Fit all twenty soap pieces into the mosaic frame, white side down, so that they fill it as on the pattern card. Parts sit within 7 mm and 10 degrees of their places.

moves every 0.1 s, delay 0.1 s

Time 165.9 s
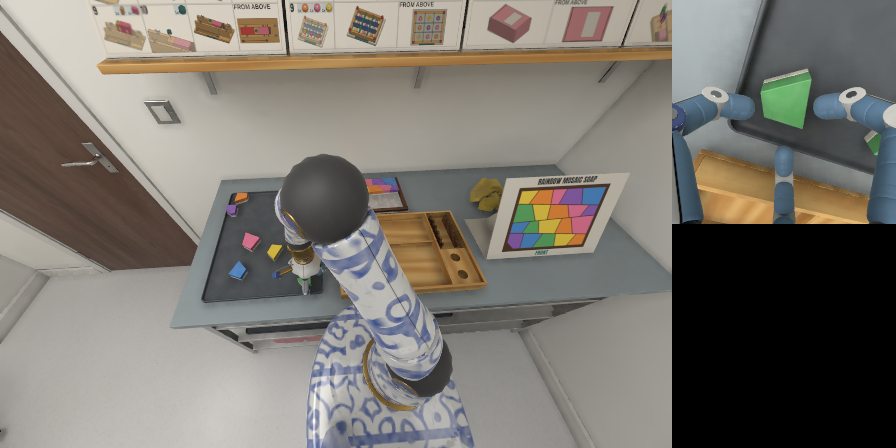C552 R479680328501600499503501600053t500466635i530517636m470517636e498546293

hold
hold
Rt500507498i495497497m505497497
Rt500512498i490494497m510494497
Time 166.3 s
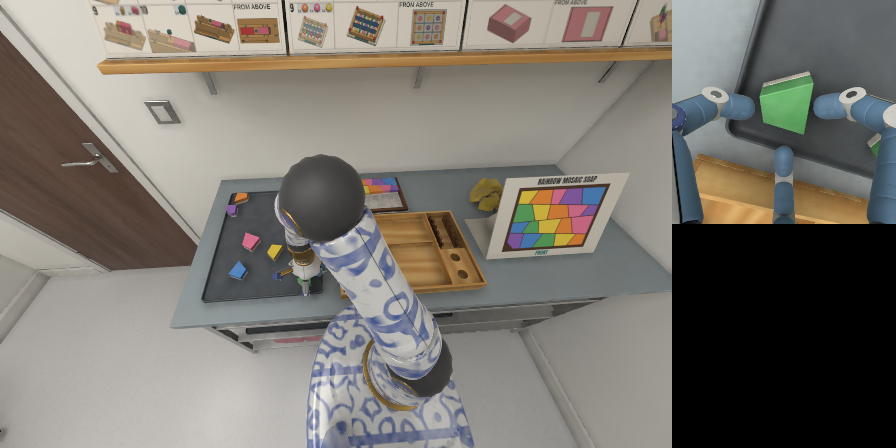C552 R478681328500600499503501600053t500466635i530517636m470517636e497547294

Ri490494497m510494497
Rt500498499i499500499m500500499
Rt500499497i497497497m501500498
Rt500502496i494495495m503498497
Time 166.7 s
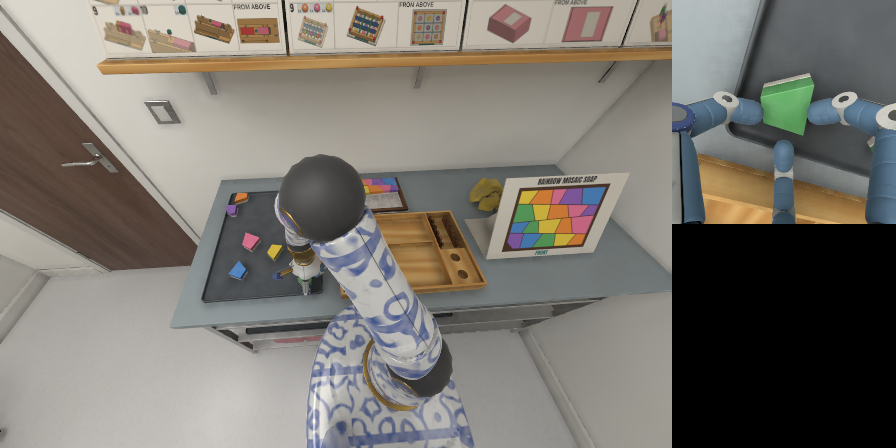C552 R478681328500600499503500600039t500472633i524515634m477513633e497547294

Rt500504497i495496497m505497497
Rt500509497i492493496m508495496
Rm506497497
hold
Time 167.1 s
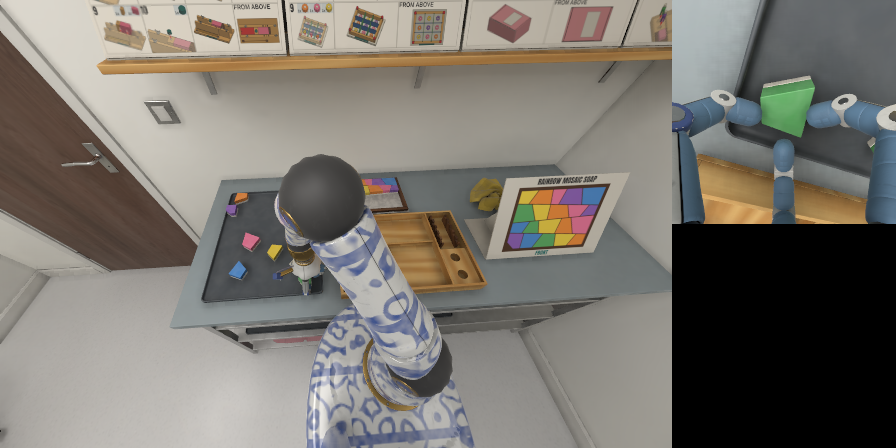C552 R478681328500600499503501600034t500473632i522516632m483510629e497547294

Rt500508497i493490495
R501497500i493489495
R501492500m500500501e502495492
R500484500
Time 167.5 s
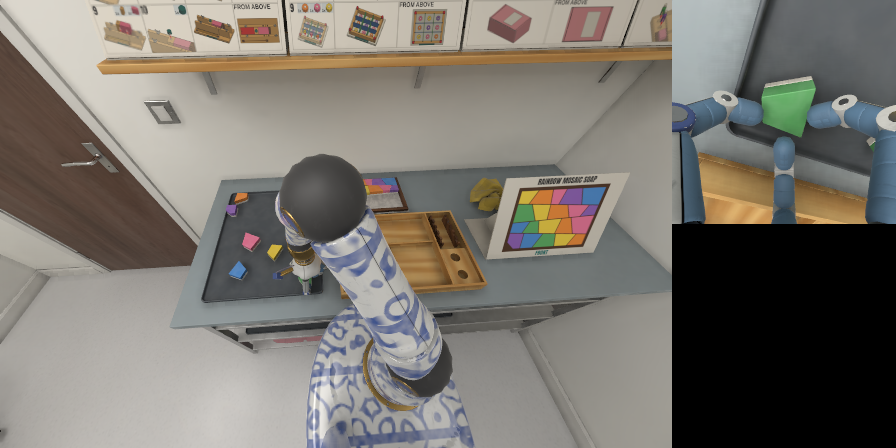C552 R479680328500600499503501600031t500473633i522516633m486509628e497547293

R498475500
R500472503500497500500
R504474507500493500500
R509479516500486500500i494488495
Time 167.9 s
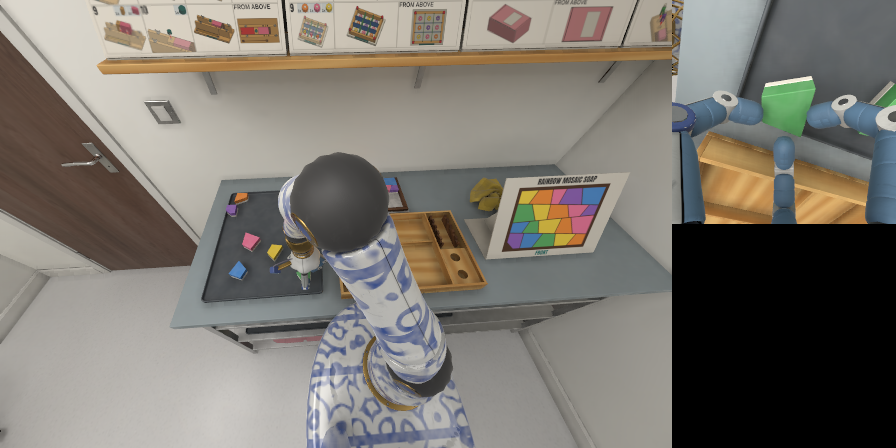C552 R479669329500600500500500600031t500473633i522516633m485509629e502542288

R515485528500477500500
R521490540500467500500
R526492548500459500500
R528494552501454500500
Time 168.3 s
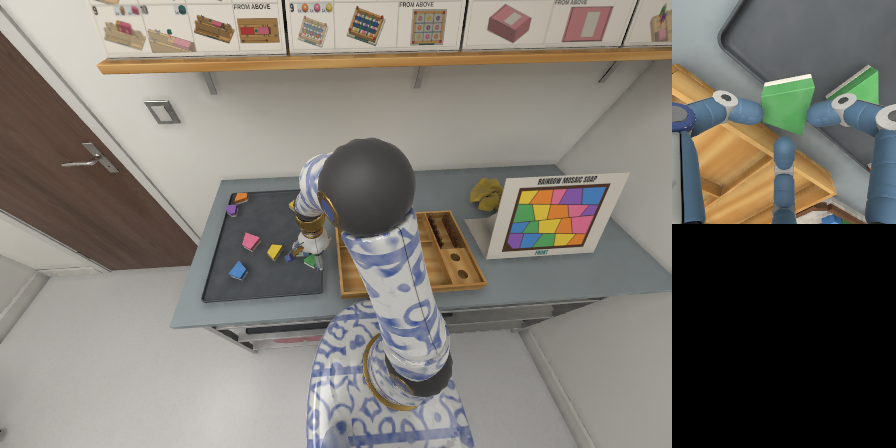C552 R486663343500600500461500592032t500473633i523516633m485509629e508540291

R528496553501452500500
R528498554501452500500
R529499555501452500500
R529499555501452500500e516518534
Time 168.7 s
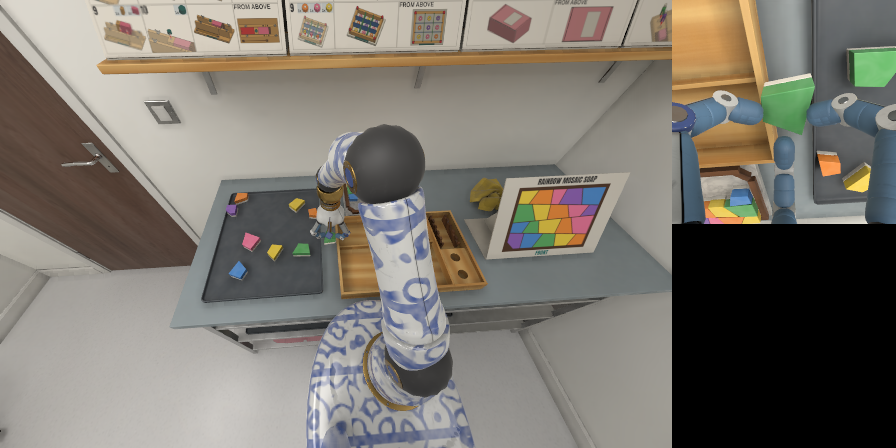C552 R498662366499600500410500544032t500473633i523515633m485509629e515545305

R527499555501452500500
R526500555501452500500
R528500555502453500500i494488494m500500499
R529501555502453500500
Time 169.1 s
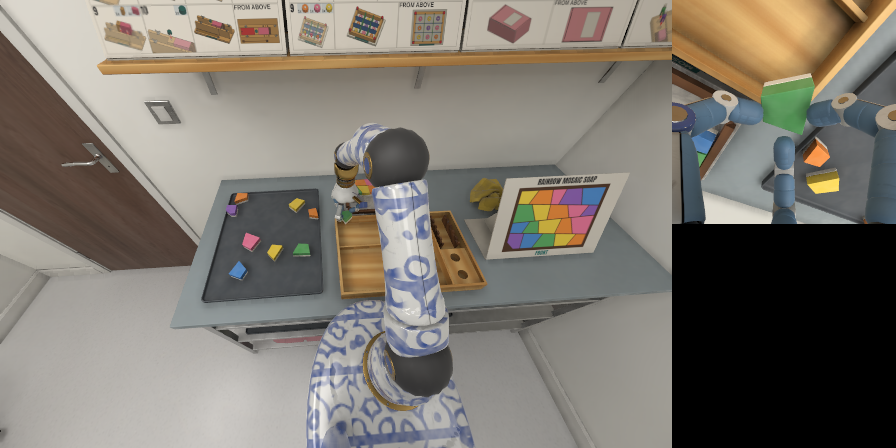C552 R509662390500600499403500475032t500473633i523515633m485509629e524554321

R529504556501452500500
R527509553501454500500
R524513548502459500500
R519513539502467500500
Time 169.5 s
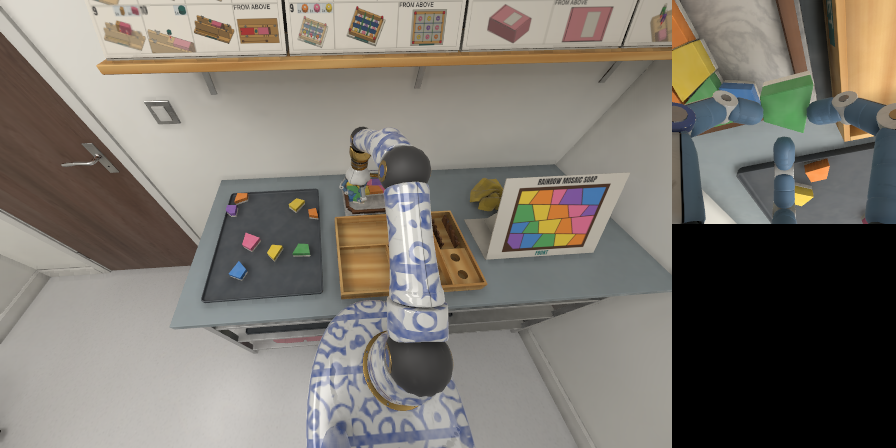C552 R522664412500600499441499419032t500473633i525515633m486509628e534572336

R512510527502476500500
R506506516501485500500
R501502507
hold
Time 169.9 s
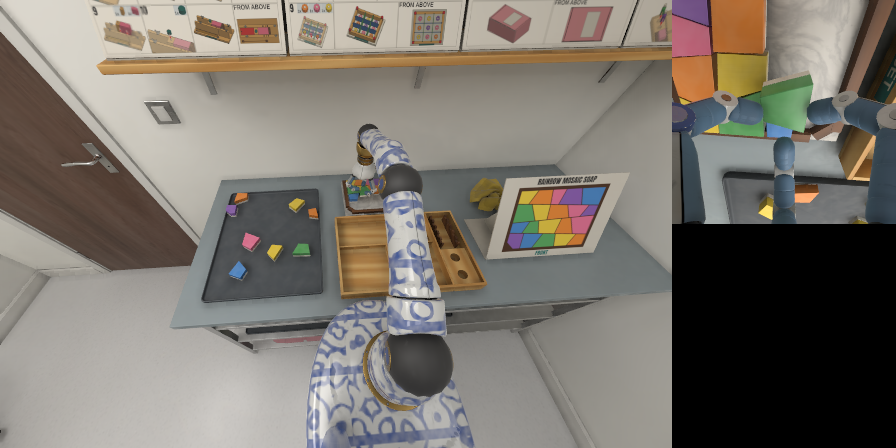C552 R527668423500600500469500405032t500473633i525515633m486509628e537588343

R499500500
R499500500501500500500
hold
hold
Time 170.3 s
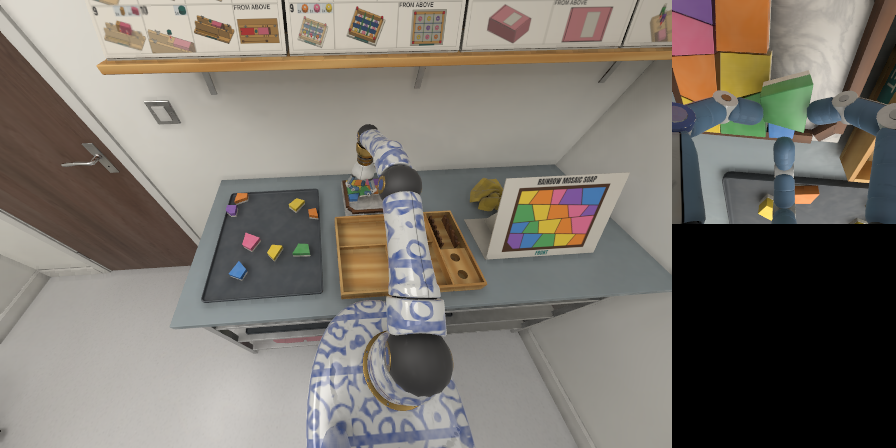C552 R527668423500600501469501405032t500473633i525515633m486509628e537589344

R500500499500502501500
R500502498500506504500
R501504497500508507500
R502504498500509507500
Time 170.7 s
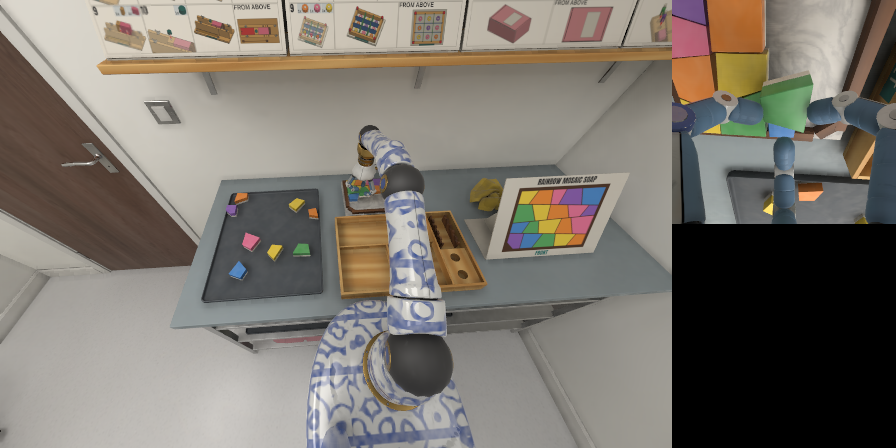C552 R526669423496600501464499407032t500473633i525515633m485509628e538588343

R502505498500507506500
R500505499
R500505500
R499505501
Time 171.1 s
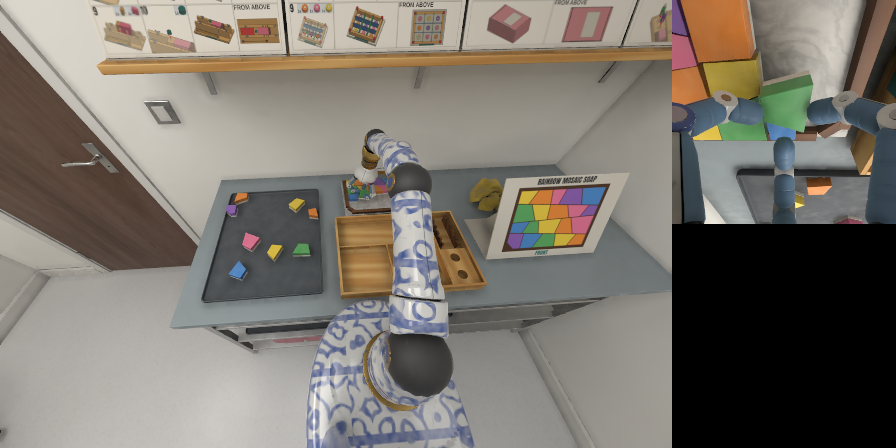C552 R527671422489599501457497410032t500473633i525514633m485509628e541587343

R498505502
R498504502
R499504501
R499504501
